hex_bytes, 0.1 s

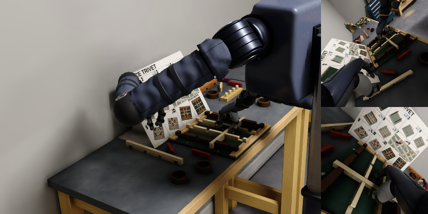R 221 834 1677, -2 100 1, -80 -2 61, 21, tips 15 29 124, 24 64 125, 6 65 125, -10 42 57, -22 41 52. L -62 733 1553, 0 100 0, -62 0 -79, 23, tips 15 -28 124, 24 -65 125, 7 -66 125, -10 -40 66, -21 -39 59. Base. Camera 866, -2 39 92, 100 6 0

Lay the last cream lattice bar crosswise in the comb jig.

800800800800800800B1F80080080080080080080080080080180480C8057F981A800800800800800800C3B800800800800800800800800800800800800800800800800800800
